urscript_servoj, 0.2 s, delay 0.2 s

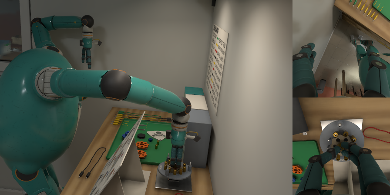R joints 97 90 -102 96 -76 65 -43, 453 -438 85, 2 3 -100, -43 -90 -4, 1, tips 0 -10 144, 12 8 147, -12 7 146. L joints 87 123 -50 132 -55 96 -53, 253 375 299, 0 0 -100, 0 -100 0, 126, tips 0 75 145, 12 -74 147, -12 -74 147. Torso joints 468. Base. Camera -59 -1386 691, 35 88 -31, 94 -34 7
servoj([1.6947, 1.5748, -1.7856, 1.6791, -1.3194, 1.1344, -0.7524]) # right
rq_move(253) # right
set_thumb([0.000, -0.010, 0.144]) # right
set_index([0.012, 0.008, 0.147]) # right
set_middle([-0.012, 0.007, 0.146]) # right
servoj([1.5101, 2.1452, -0.8668, 2.3066, -0.9648, 1.6781, -0.9241]) # left
rq_move(0) # left
set_thumb([0.000, 0.075, 0.145]) # left
set_index([0.012, -0.074, 0.147]) # left
set_middle([-0.012, -0.074, 0.147]) # left
set_torso([0.468])
set_base([0.000, 0.000, 0.0000])

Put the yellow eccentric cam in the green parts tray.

servoj([1.7168, 1.5893, -1.7707, 1.6845, -1.3120, 1.1714, -0.7533]) # right
rq_move(255) # right
set_thumb([0.000, -0.003, 0.141]) # right
set_index([0.012, 0.000, 0.144]) # right
set_middle([-0.012, 0.001, 0.144]) # right
servoj([1.5100, 2.1463, -0.8678, 2.3064, -0.9650, 1.6774, -0.9256]) # left
set_base([0.000, 0.000, -0.0001])
